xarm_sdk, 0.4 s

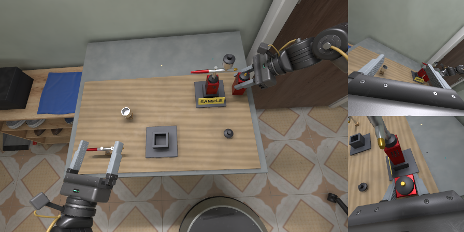R 707 -111 85, 17 68 -72, 97 -23 1, 40. L 510 340 248, 95 -31 -7, -26 -90 36, 110. Camera 386 139 683, 36 1 -93, -17 -98 -8
right.set_servo_cartesian([707.0, -111.1, 84.5, 179.6, -44.1, 76.7])
right.set_gripper_position(308)
left.set_servo_cartesian([509.7, 340.3, 247.8, 101.2, -68.8, 61.6])
left.set_gripper_position(850)

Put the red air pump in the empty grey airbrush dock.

right.set_servo_cartesian([674.0, -104.5, 112.1, 179.6, -44.1, 77.2])
right.set_gripper_position(0)
left.set_servo_cartesian([509.5, 340.3, 247.9, 101.2, -68.8, 61.6])
